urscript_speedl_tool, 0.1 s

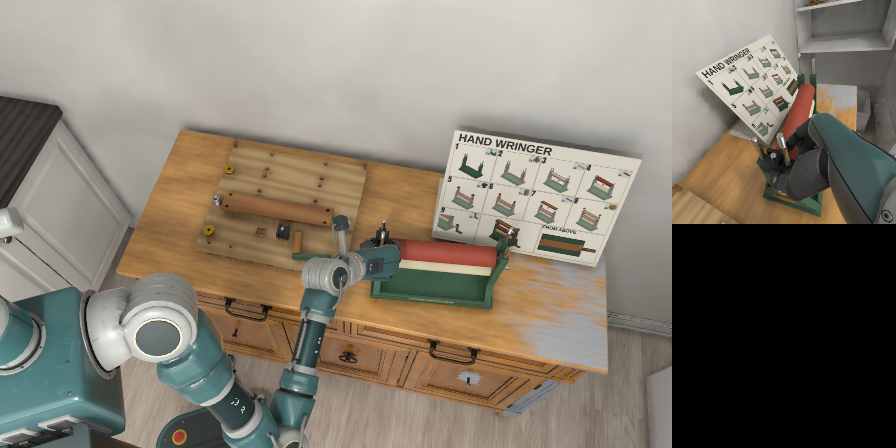R 84 1060 537, 8 71 70, 99 0 -11, 13, tips 15 27 124, 15 65 125, 7 45 63, -10 42 56, -22 42 51. Base. Camera 1256, -2 88 48, 100 2 0

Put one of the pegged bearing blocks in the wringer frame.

speedl(in_tool([0.000, 0.000, 0.000, 0.00, 0.00, 0.00]), a=5)
rq_move(255)
set_thumb([-0.005, -0.045, 0.014])
set_index([-0.006, 0.049, 0.021])
set_middle([0.000, 0.000, 0.000])
set_ring([0.000, 0.000, 0.000])
set_little([0.000, 0.000, 0.000])
set_base([0.000, 0.000, 0.00])
